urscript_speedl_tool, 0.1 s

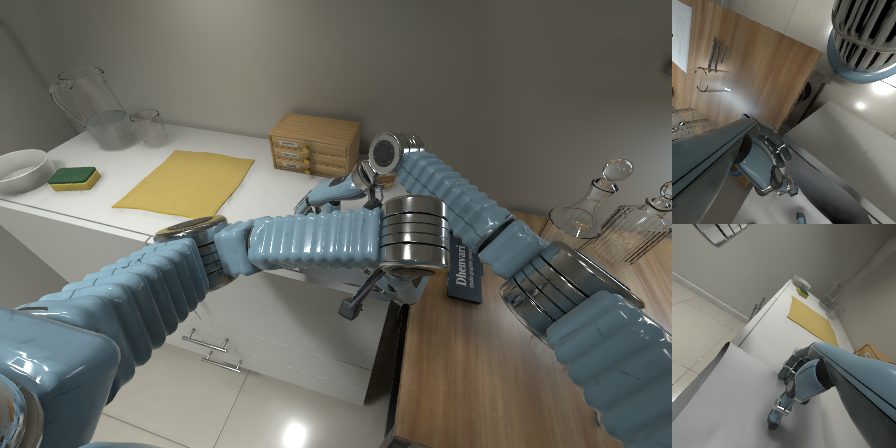R -21 473 438, 16 98 -13, -89 21 40, 60, tips 16 51 128, 25 129 127, 6 128 127, -11 127 122, -27 130 106. L 62 438 300, -59 49 64, -64 -77 -1, 37, tips 16 -62 128, 25 -116 127, 6 -114 127, -11 -115 123, -28 -117 107. Camera 497, 0 72 70, 100 0 0

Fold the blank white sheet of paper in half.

speedl(in_tool([0.000, 0.000, 0.000, 0.00, 0.00, 0.00]), a=5) # right
rq_move(107) # right
set_thumb([0.000, 0.000, 0.000]) # right
set_index([0.000, 0.000, 0.000]) # right
set_middle([0.000, 0.000, 0.000]) # right
set_ring([0.000, 0.000, 0.000]) # right
set_little([0.000, 0.000, 0.000]) # right
speedl(in_tool([0.098, 0.115, 0.005, 0.25, 0.42, -0.24]), a=5) # left
rq_move(169) # left
set_thumb([0.000, 0.000, 0.000]) # left
set_index([0.000, 0.000, 0.000]) # left
set_middle([0.000, 0.000, 0.000]) # left
set_ring([0.000, 0.000, 0.000]) # left
set_little([0.000, 0.000, 0.000]) # left
